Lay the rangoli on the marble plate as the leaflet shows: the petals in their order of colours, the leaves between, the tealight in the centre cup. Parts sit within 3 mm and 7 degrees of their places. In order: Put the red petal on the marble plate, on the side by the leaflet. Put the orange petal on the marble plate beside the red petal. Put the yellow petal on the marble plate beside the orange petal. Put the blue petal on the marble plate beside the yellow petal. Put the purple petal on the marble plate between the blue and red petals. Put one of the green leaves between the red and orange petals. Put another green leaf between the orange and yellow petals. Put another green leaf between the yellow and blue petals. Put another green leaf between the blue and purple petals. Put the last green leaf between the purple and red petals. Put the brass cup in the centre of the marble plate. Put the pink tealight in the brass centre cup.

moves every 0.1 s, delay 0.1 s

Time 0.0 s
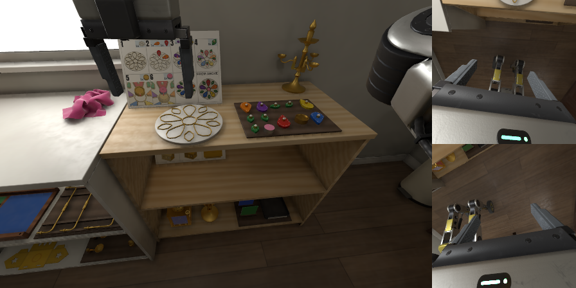C542 R624545283500600500600500494110e559514300 L475533316500600500600500494110e412505294 E504542

hold
B504500505
B515500517
B530501533
R499501504 B543502548
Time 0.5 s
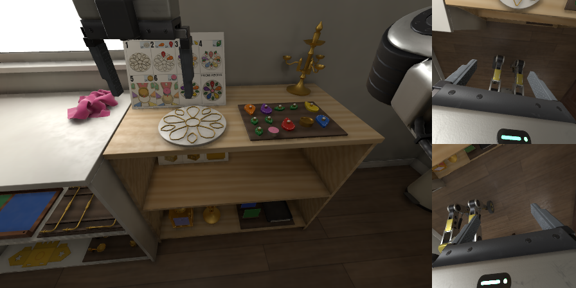C542 R624545286500600500600500495110e559515300 L474533317500600500600500495110e411505295 E504542

L498501502 B552503559
B557503566
B558503567
B555503563
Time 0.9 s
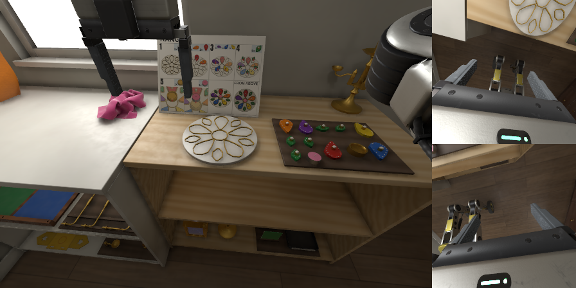C541 R622543291500600500600500497110e557512301 L471530319500600500600500497110e410503295 E504542

B548503555
B537502544
R500499498 B524501529
L501499498 B510501512
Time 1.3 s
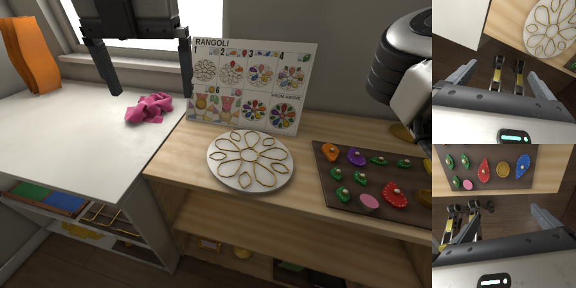C542 R623545288500600499600500495110e557515303 L473533319500600500600500495110e410505296 E504542

R501499497 L502499498
hold
hold
hold
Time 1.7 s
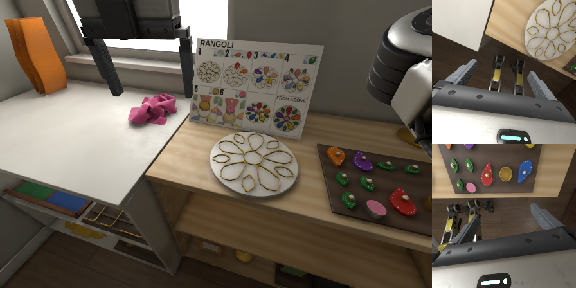C542 R623545282500600500600500493110e557515299 L474533316500600500600500493110e410505295 E504542

hold
L500500500
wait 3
E499500
E485504
E464511
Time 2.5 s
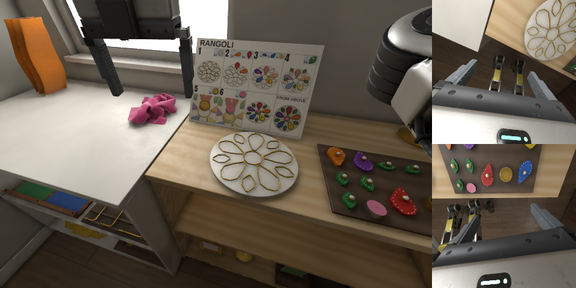C542 R623545282500600500600500493110e557515299 L474533316500600500600500493110e410505295 E504542

E447516
E448516
hold
hold
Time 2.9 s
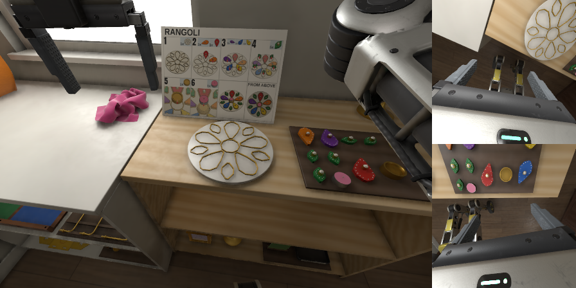C545 R612544307500600500600500509110e544514313 L459532317500600500600500509110e400504286 E493545

hold
hold
hold
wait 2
R499504501500499500500 L498500497
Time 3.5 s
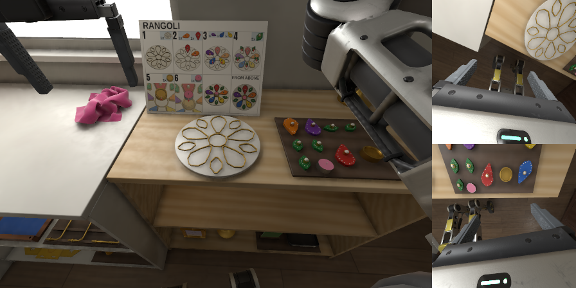C546 R606543309500600500598500517110e539513311 L453531307500600500598500518110e397503271 E490546

R497510503500497500485e493497498 L495500493e494495491
R493521507500491500500e484493494 L488501482e486490479
R488532512500486500460e481502495 L481501470e478489467
R484542518500481500460 L474501460e472492457
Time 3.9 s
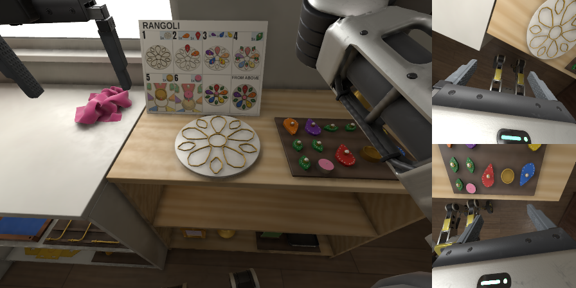C546 R604550312500600500596500527081e533512309 L450531301500600500598500518110e391500262 E490546

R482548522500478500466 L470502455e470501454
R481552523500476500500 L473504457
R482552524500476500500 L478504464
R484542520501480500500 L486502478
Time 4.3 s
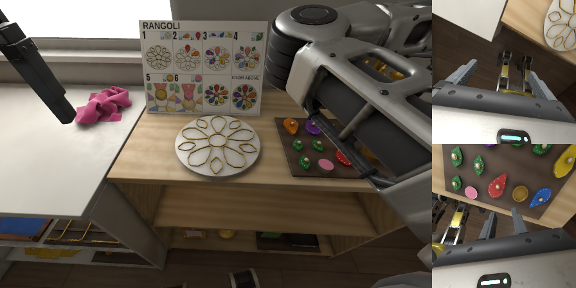C546 R596572321500600499582501558032e525524308 L438533282500600501598500517110e379503245 E490546

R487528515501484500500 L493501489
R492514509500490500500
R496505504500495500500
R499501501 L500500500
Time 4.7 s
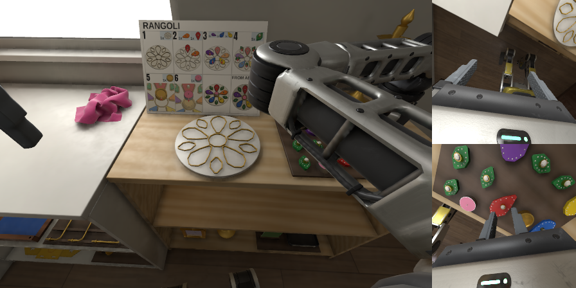C546 R591582327500600499568501573032e522528307 L435533278500600500598500518110e378505242 E490546

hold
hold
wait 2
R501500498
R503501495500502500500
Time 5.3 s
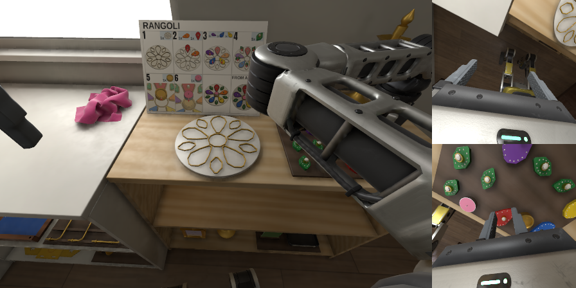C546 R591583327500600500567500574032e522528307 L435533278500600500598500518110e378505242 E490546

R505502493500504500500
R506503491500504500500
R506503489500505500500
R506503490500505500500
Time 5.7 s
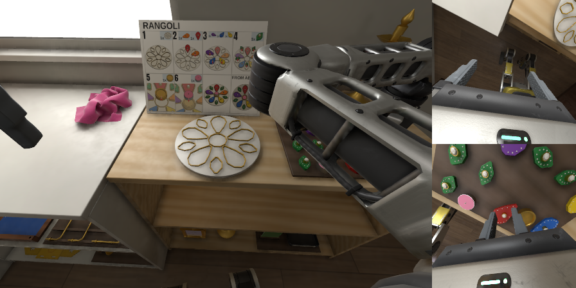C546 R593583324500600500571500571032e523529308 L435533278500600500598500518110e378504242 E490546

R505503492500503500500
R503502495500502500500
R502501497
hold
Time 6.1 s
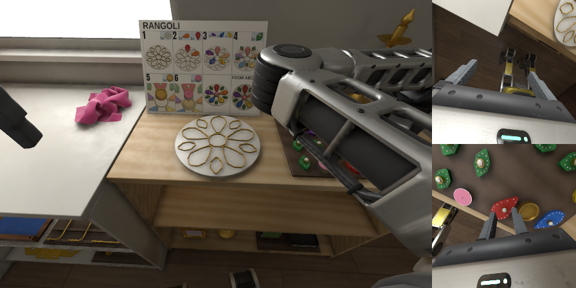C546 R595585321500600500574500567032e524529308 L435533278500600500598500518110e378504242 E490546

R500500500
hold
hold
R500504501
R500509501
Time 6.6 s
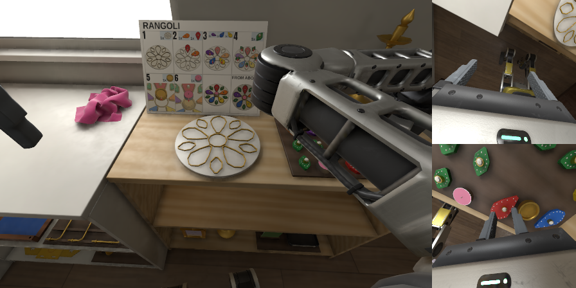C546 R595585321500600500575500567032e524530308 L435533278500600500598500518110e378504242 E490546

R500513501
R501513501
R501510500
R500506500
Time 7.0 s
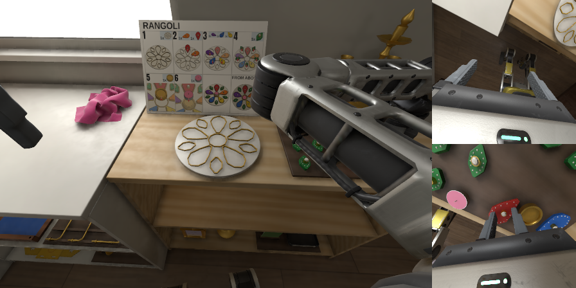C546 R596590321500600500575500567032e525533308 L435533278500600500598500518110e378504242 E490546

R500503500
hold
hold
R500500500500500500468
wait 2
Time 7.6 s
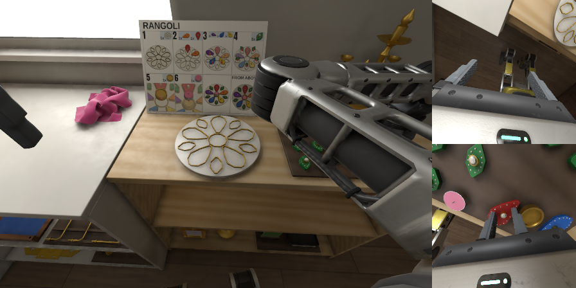C546 R596591321500600500575500567032e525533308 L435533278500600500598500518110e378504242 E490546

hold
hold
hold
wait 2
R499492499
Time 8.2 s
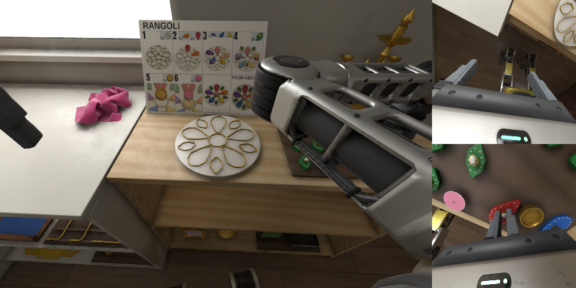C546 R596591321500600500575500567012e525533308 L435533278500600500598500518110e378504242 E490546

R499485499
R499482500
R500483500
R500490500
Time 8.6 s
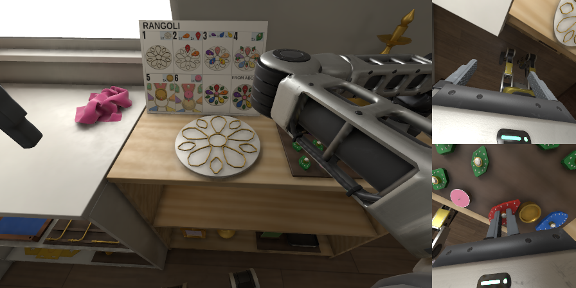C546 R595586321500600500575500567012e524530308 L435533278500600500598500518110e378504242 E490546

hold
hold
R501497500
R501491500
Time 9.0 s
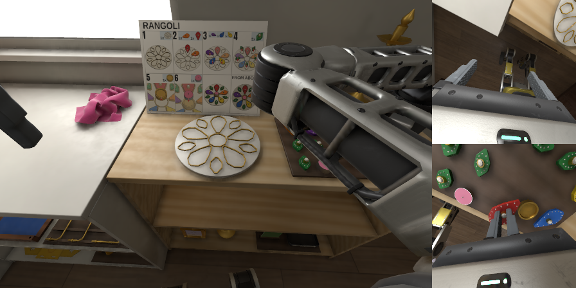C546 R595583321500600500575500567012e524529308 L435533278500600500598500518110e378504242 E490546

R500479500
R499469500
R499466499
R500468498
